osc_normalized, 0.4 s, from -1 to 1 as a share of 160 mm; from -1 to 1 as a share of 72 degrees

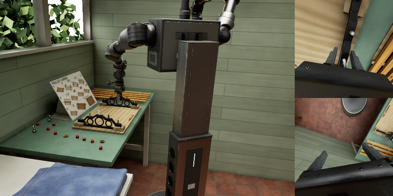R 430 -318 562, 0 0 -100, 0 100 0, 110. L 611 209 56, 0 0 -100, 84 -54 0, 40. Base. Camera -1154 687 642, 89 -36 -30, -37 -93 3

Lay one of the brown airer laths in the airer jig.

[0.000, 0.000, 0.000, 0.000, 0.000, 0.000, -1.00, 0.004, 0.049, 0.411, 0.002, 0.004, 0.007, 0.28, 0.000, 0.000, 0.000]
